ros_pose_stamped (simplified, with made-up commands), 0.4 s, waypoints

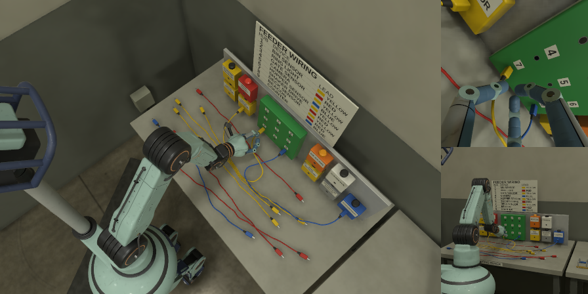R 605 -70 91, 87 -22 -44, 0 -90 44, 13, tips 0 -19 146, 8 5 143, -14 8 145. Base. Camera 96 -373 1343, 28 28 -92, 63 -78 -5
pose: {position: {x: 0.6050, y: -0.0701, z: 0.0915}, orientation: {x: 0.839, y: 0.116, z: 0.493, w: 0.196}}
gripper: {position: 0.0133}
thumb: {thumb_x: 0.0000, thumb_y: -0.0192, thumb_z: 0.1457}
index: {index_x: 0.0076, index_y: 0.0045, index_z: 0.1433}
middle: {middle_x: -0.0138, middle_y: 0.0079, middle_z: 0.1453}
base: {forward: 0.0000, left: 0.0000, turn_left: 0.000}

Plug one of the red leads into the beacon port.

pose: {position: {x: 0.5593, y: -0.1053, z: 0.1042}, orientation: {x: 0.852, y: -0.015, z: 0.448, w: 0.271}}
gripper: {position: 0.0135}
thumb: {thumb_x: 0.0000, thumb_y: -0.0210, thumb_z: 0.1463}
index: {index_x: 0.0094, index_y: 0.0054, index_z: 0.1466}
middle: {middle_x: -0.0109, middle_y: 0.0059, middle_z: 0.1468}
